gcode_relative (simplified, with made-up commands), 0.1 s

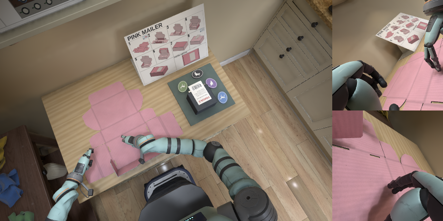R 447 51 891, 0 1 -100, 75 66 1, 81, tips 13 -11 103, 18 89 104, 3 90 106. L 460 230 979, 35 -30 -89, -69 55 -46, 21, tips 13 -16 90, 14 -62 92, 5 -37 62. Base. Camera 262 -54 1940, 24 -12 -96, -45 -89 0

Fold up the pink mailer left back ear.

T1 G91 G1 X-0.8 Y1.3 Z0.5 A0.0 B0.1 C-1.9 S80.6
T2 G91 G1 X0.9 Y0.9 Z-1.2 A-0.1 B-0.3 C-1.5 S20.9
